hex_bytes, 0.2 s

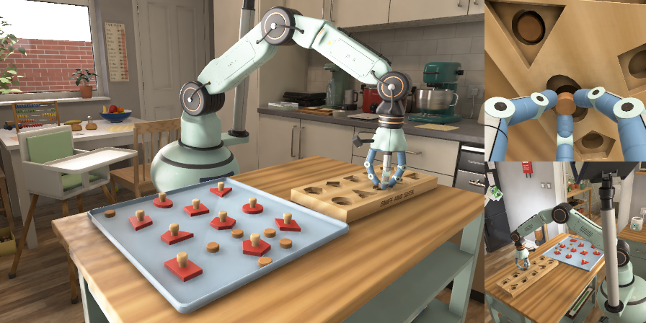R 379 294 872, 0 100 0, 34 0 94, 20, tips 0 -18 146, 16 9 146, -16 9 146. Base. Camera 1224, 0 26 97, 100 0 0

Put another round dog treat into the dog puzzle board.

800800800800800800DC68007A781A86C82A82879983A82D800800800
